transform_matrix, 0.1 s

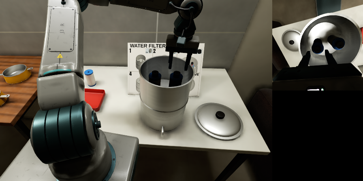R 463 -232 308, 0 0 -100, 2 100 0, 51. Base. Camera -96 -194 679, 71 18 -68, 21 -98 -4
matrix: -1.000 0.016 -0.001 0.463 0.016 1.000 -0.001 -0.232 0.001 -0.001 -1.000 0.308; gripper: 0.051
base: 0.000 0.000 0.000

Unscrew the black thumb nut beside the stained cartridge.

matrix: -0.989 0.146 -0.001 0.463 0.146 0.989 -0.001 -0.232 0.001 -0.001 -1.000 0.305
